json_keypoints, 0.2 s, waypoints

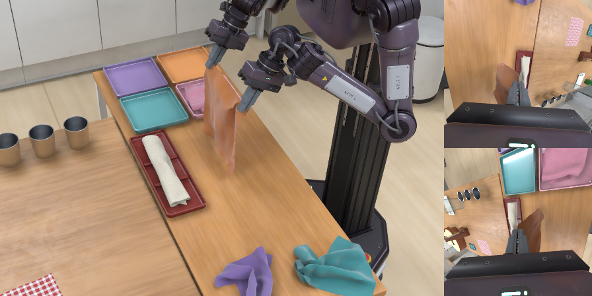R 379 -111 259, 50 2 -87, -87 4 -50, 2. L 380 97 259, 49 0 -87, 87 0 49, 2. Base. Camera 1023 1300 1339, -33 -67 -67, -91 42 3
{"right": {"points": [319.5, -113.7, 362.7, 388.8, -111.9, 264.1, 370.0, -110.9, 253.3]}, "left": {"points": [320.4, 96.6, 363.1, 389.3, 96.8, 264.2, 370.0, 96.9, 253.2]}, "base": [0.0, 0.0, 0.000]}

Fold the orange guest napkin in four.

{"right": {"points": [319.0, -113.3, 369.9, 386.3, -113.3, 270.0, 368.4, -113.2, 260.1]}, "left": {"points": [318.4, 97.2, 361.1, 387.5, 97.5, 262.3, 366.1, 97.6, 250.3]}, "base": [-0.1, -0.1, 0.000]}
